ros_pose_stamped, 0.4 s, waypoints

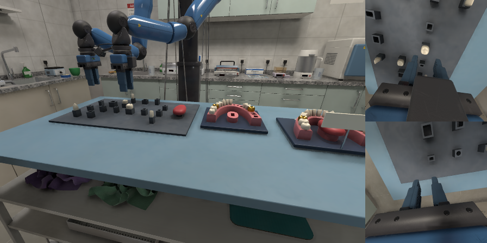R 456 -355 1015, 0 1 -100, 100 0 0, 27. L 555 -123 1020, 0 0 -100, 100 1 0, 37. Base. Camera 1161 245 1151, -90 -21 -38, -22 97 0
right_pose: {position: {x: 0.4559, y: -0.3550, z: 1.0153}, orientation: {x: -0.706, y: -0.708, z: -0.001, w: 0.004}}
right_gripper: {position: 0.0266}
left_pose: {position: {x: 0.5553, y: -0.1226, z: 1.0200}, orientation: {x: 0.705, y: 0.709, z: 0.001, w: 0.000}}
left_gripper: {position: 0.0375}
base: {forward: 0.0000, left: 0.0000, turn_left: 0.000}

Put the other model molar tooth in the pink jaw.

right_pose: {position: {x: 0.4568, y: -0.3494, z: 1.0171}, orientation: {x: -0.706, y: -0.708, z: 0.001, w: 0.002}}
left_pose: {position: {x: 0.5562, y: -0.1169, z: 1.0202}, orientation: {x: 0.705, y: 0.710, z: -0.001, w: 0.002}}
base: {forward: -0.0008, left: -0.0053, turn_left: 0.001}
